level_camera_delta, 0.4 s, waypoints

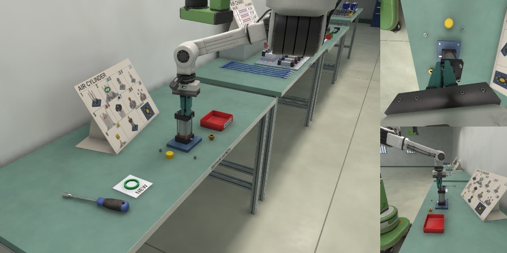R -12 524 1167, 0 100 0, -95 0 31, 9. Base. Camera 684, 0 45 89, 100 -1 0

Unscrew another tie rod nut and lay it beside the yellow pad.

R500499501500399500491 B500500500
